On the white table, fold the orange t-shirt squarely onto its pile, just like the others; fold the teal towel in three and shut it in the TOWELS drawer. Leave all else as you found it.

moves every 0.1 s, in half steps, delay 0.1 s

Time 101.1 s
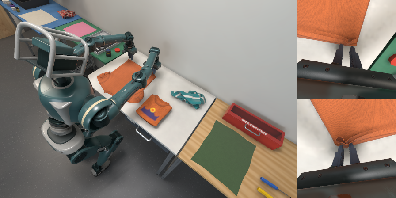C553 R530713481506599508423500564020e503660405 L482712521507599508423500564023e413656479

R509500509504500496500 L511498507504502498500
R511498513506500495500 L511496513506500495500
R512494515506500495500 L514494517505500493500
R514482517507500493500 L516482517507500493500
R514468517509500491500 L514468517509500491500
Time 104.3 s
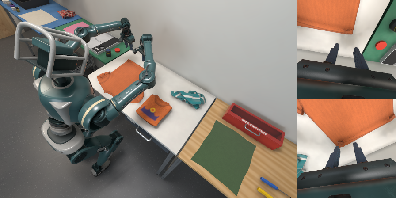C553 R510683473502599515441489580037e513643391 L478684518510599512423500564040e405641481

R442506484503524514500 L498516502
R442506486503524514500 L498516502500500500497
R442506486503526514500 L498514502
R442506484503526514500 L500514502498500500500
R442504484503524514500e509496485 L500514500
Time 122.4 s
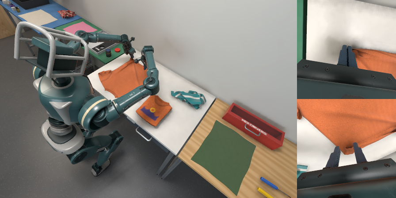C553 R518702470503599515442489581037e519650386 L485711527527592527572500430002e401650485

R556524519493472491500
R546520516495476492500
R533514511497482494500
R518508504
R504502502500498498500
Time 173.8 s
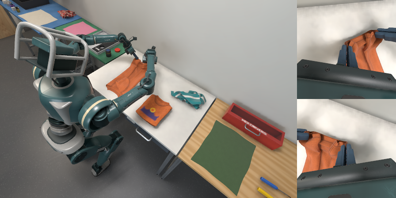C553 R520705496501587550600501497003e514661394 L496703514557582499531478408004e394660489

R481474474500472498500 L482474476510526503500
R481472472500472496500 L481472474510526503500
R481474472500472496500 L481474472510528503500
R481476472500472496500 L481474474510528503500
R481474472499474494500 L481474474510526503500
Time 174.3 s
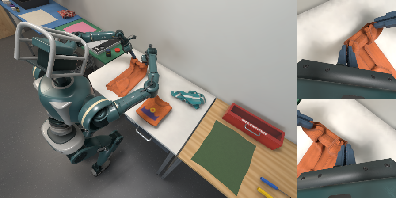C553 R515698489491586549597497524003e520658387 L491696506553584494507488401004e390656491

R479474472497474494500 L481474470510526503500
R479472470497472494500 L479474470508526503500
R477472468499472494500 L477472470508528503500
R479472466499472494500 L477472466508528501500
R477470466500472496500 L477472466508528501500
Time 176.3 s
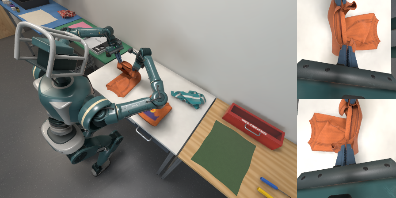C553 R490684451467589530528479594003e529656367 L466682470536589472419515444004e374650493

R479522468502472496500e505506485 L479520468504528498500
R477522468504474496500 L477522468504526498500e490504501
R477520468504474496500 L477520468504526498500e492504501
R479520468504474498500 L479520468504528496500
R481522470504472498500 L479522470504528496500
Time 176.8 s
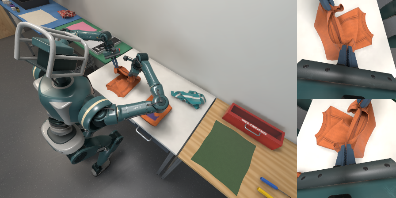C553 R484689442463590524502475597003e531659362 L460688461530590467408519467004e371653493

R481522472506472497500 L479522470502526496500
R481520474506476497500 L481520474502524496500
R488514483502486500500 L488512483502516498500
R495506494500494500500
R500500500 L500502500
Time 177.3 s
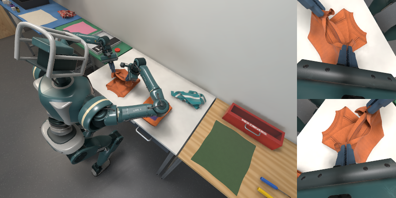C553 R479694436460589520483472594003e532662359 L456692454527589464404523486004e370657494

hold
L500500500
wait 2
R496504496504492500500 L499504494502508496500
R491508493510484501500 L499508486501516492500
R489512489514478501500 L496512480501522488500
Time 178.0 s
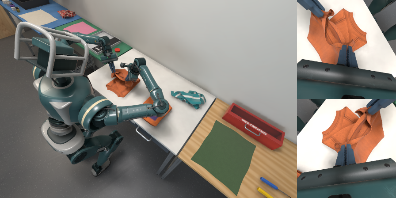C553 R479694436459589519481471594003e532663359 L456693454527589464404524488004e370657494

R487516485514474501500 L496516476500526484500
R483516486514474501500 L494516476500526484500
R483514486514474501500 L494516476501526486500
R485514485514474501500 L494514478503526486500
R485514485514476501500 L492514479503524488500
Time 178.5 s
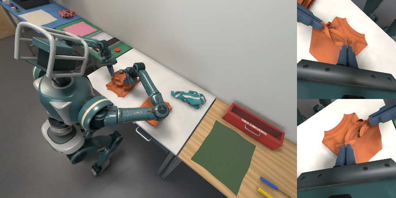C553 R475698432454586521461459582003e533668355 L454697448529586458407537510004e368662494

R485514485512478499500 L492514479501522490500
R485512485510478499500 L490512477501522490500
R484512483510478499500 L490512479503522490500e494506501
R484512483510478499500 L488512479503522490500
R487512485508482499500 L490510481501518492500
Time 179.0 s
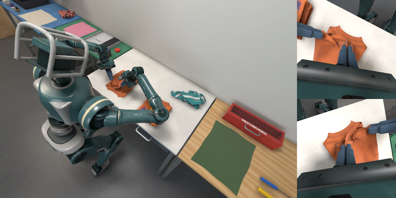C553 R471702428449584521444450567003e533672351 L452701442529584454416546530004e367666494

R489512489506486499500 L491510487499514494500
R493514491504488500500 L493512491502512496500
R497514490502492500500 L493514495502508498500
R501514492500494498500 L492516499502506502500
R503516492498494496500 L490516503504506502500
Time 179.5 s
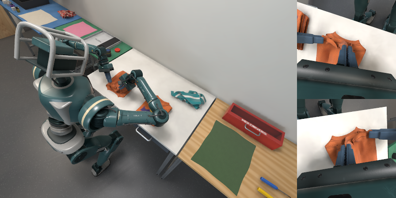C553 R468705425447583518436447556003e533674350 L450704439527583451423549541004e366668494

R503516492497496494500 L490516503504506504500
R505516491498496496500 L490516503
R505514491496498496500 L490514505502502504500
R505514493 L492514505502502504500
R505512493496498498500 L492512505502502504500
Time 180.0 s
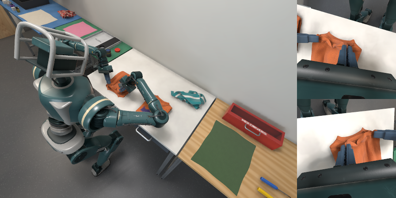C553 R469710422450585514433451555003e533675349 L447708440523585452424546545004e366669494

R507512493496498498500 L492512505502502504500
R506510495 L494510505502500504500
R506508495498500498500 L496508504
L496504502500500502500
hold
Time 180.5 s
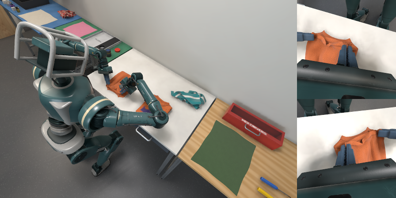C553 R471712421451586511431453556003e533676349 L445711441520586454423543547004e365670494

R500500500
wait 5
R500504496 L496504498500502500500
R497506492500498500500e503496490 L494506497
R497508490 L492508497
R499508492500500500510 L492508497498500500510
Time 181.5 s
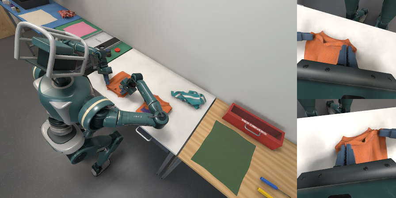C553 R471713420451586511431453556003e533675348 L444712441519586453423543547004e365670494

R499506494500500500509 L494506499498500500508
R502504498500500500514 L496504500500500500512
R502500498 L498500502
R502496498 L498496502
R506488497 L496488504
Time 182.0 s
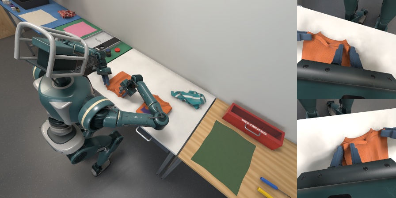C553 R471715419451586511431453556022e533676346 L443713440519586453422543547022e363671494

R508482495502500498500 L493482507502500498500
R510476495502500496500 L493476509506500497500
R512472495501502494500 L493474511506498499500
R512474497501502494500 L497476512506498499500
R508480501503500494500 L501480510508500499500
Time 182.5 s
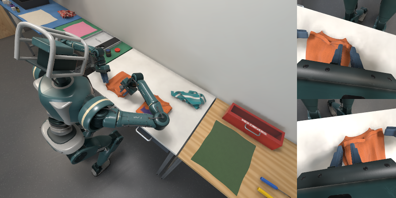C553 R473709418453588512430455556022e533673345 L441708442521587456423542547022e361668494

R507488507503500492500 L507488507510500499500e508476503
R504492516503502488500 L513494507512498499500e516480502
R502496524503502486500 L523496508514498499500
R503498532503502486500 L529496509516498500500
R503498534503502486500 L531498509516498500500
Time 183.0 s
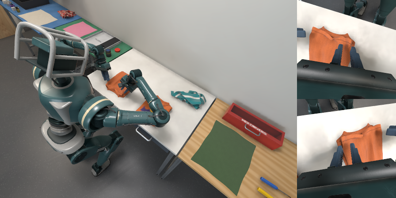C553 R475706421462591515427460555022e533670348 L444705445522591465423538550022e364664494

R501500530503502486500 L529500507514498501500
R498504522501502486500 L523506506512500501500
R500510516501502488500 L517512504512500501500
R501522512501500492500 L513520505510498501500
R501530510501500494500 L510528503508498499500
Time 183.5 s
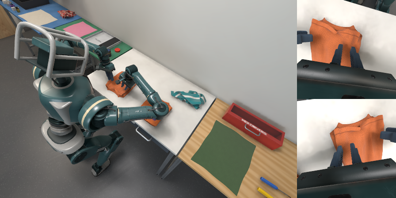C553 R475707428475595517423469556022e532668358 L451706447521595477422530554022e374661494

R501530506501500494500 L506530501504500500500
R500524502500500496500 L502524500502500500500
R500514500500500498500 L502512500502500500500
hold
hold
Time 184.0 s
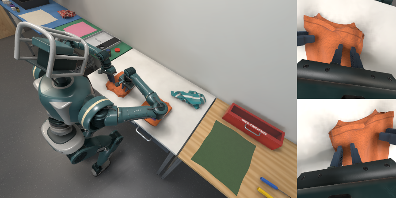C553 R475713429479596518422472556022e532670360 L453712447521596482421528555022e376663494

hold
L500500500
R500502500 L500502500
L500504500
R500504502
L502502500
R498502500 L502504500
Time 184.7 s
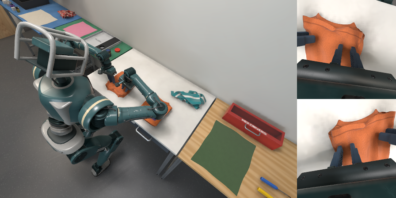C553 R475714429479596518422472556022e532671360 L453712447521596482421528555022e376663494

R498504500
L500502498
R500504502 L500504498
hold
R498502500 L500504500
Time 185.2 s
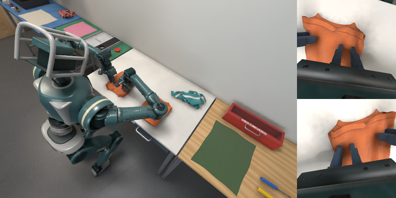C553 R475715430479596518422472556022e531671360 L453713447521596482421528555022e376664494

R498502500
R500504500 L502504500
R500504500
R498504498 L498502496
R493504495 L493502493
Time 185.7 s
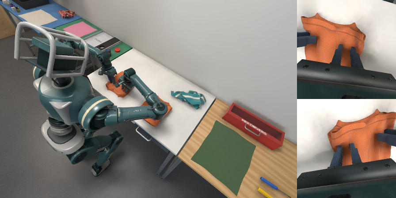C553 R475716430479596518422472556022e531671360 L453714447521596482421528555022e377664494

R491502491 L493504491
R491502489 L493504489
R491504489 L491504489
R491504491 L491504489
R489502491 L493502489
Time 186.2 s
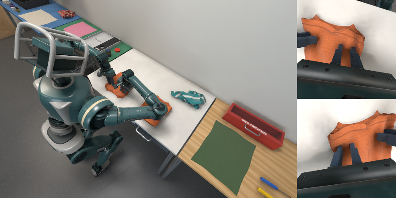C553 R472716427479596518422472556022e532672359 L451715444521596482421528555022e376665494

R489502491 L493502489
R491502489 L491504489
R491502489 L491504489
R493502493 L493502491
hold
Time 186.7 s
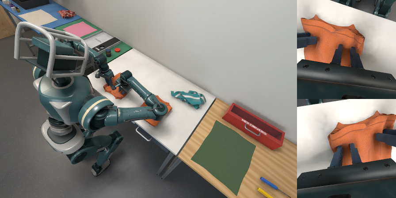C553 R470717424479596518422472556022e532672359 L449716441521596482421528555022e376665494

hold
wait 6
B499500500
hold
B499500500
B498500500
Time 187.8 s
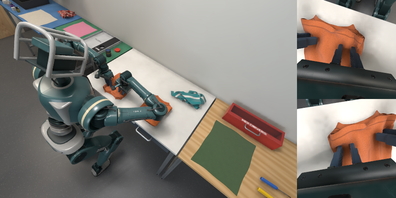C553 R469717424479596518422472556022e531672359 L448716440521596482421528555022e376665493

B498500500
B497500500
B497500500
B497500500
B497500500
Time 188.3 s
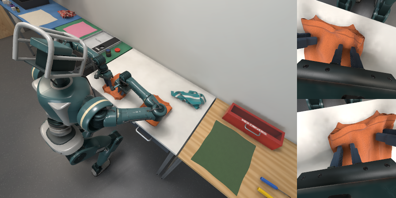C553 R469717423479596518422472556022e531672358 L448716439521596482421528555022e375665492

B496500500
B496500499
B496500499
B495500500
B495500500
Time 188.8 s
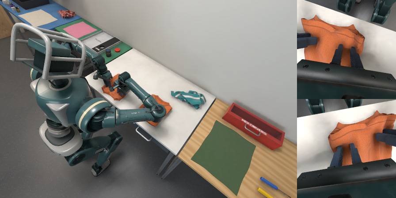C553 R467717421479596518422472556022e529672356 L446716438521596482421528555022e374665491

B495500500
B495500500
B495500500
B495500500
B495500500
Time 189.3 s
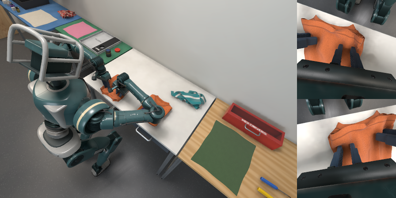C553 R466717419479596518422472556022e527672354 L445716435521596482421528555022e372665489

B495500499
B494500499
B494500500
B495500500
B495500500
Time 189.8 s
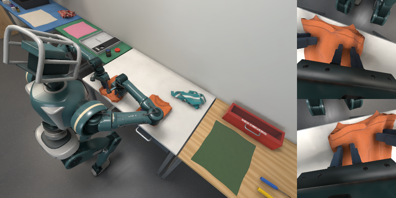C553 R464717417479596518422472556022e526672351 L443716433521596482421528555022e370665487

B495500500
B495500500
B496500500
B496500500
B496500499
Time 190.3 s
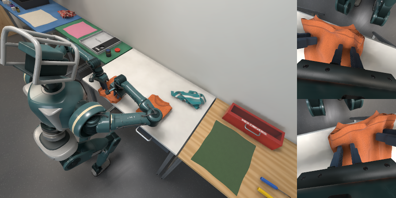C553 R462717415479596518422472556022e524672349 L441716431521596482421528555022e369665485

B496500499
B496500500
B497500500
B497500500
hold
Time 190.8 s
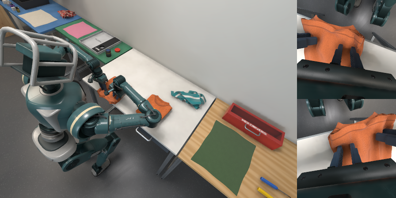C553 R461717413479596518422472556022e523672348 L440716429521596482421528555022e368665483

B498500500
hold
B498500500
hold
hold
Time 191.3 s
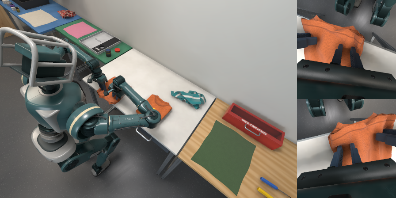C553 R460717412479596518422472556022e522672347 L439716429521596482421528555022e367665482

B498500500
B495500500
B494500500
hold
hold
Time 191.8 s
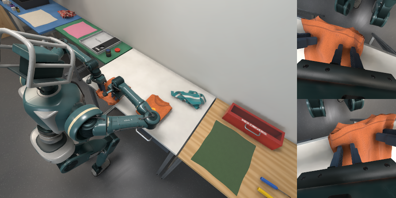C553 R459717411479596518422472556022e521672345 L438716427521596482421528555022e366665481

hold
hold
R498500496 L498500498
R493500493 L496500496
R491500489 L493500493
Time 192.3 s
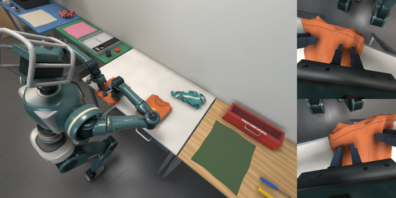C553 R459717410479596518422472556022e521672345 L438716427521596482421528555022e366665481

R489500487 L493500491
R491502489 L495500492
R491502491 L495500494
R493502493
R496500496 L498500498
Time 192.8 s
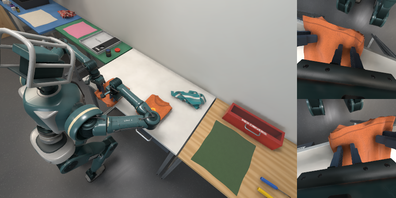C553 R456717407479596518422472556022e521672345 L436716425521596482421528555022e365665481

R500492498 L500492498
R500482498 L500482500
R504472500 L498474502
R508466499 L497468506
R512460497 L493460511
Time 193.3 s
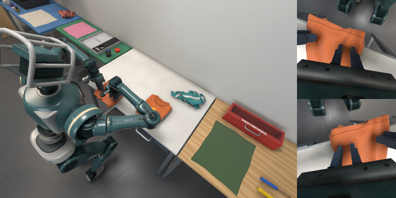C553 R456712407479596518422472556022e521671345 L436711425521596482421528555022e365663481

R514456497 L491456513
R514458497 L493460511
R512466499 L495468509
R508482499 L497482506
hold
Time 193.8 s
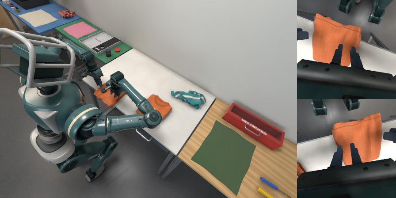C553 R460702406479596518422472556022e521665343 L434701428521596482422528555022e362659481

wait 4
R498502502
hold
R500500500
hold
hold
B499500500
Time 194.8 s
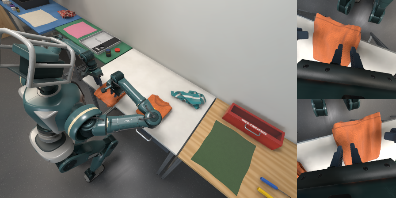C553 R460702406479596518422473556022e521665343 L434701428521596482422528555022e362658481

B492499500
B480498501
B466497501
B454496501
B446495501
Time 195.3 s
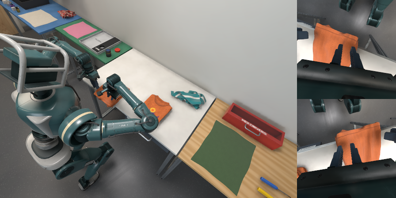C553 R454702398479596517422473556022e517665336 L428701420521596482421528555022e357658474

B442495502
B441495502
B445495502
B452495501
B462496501
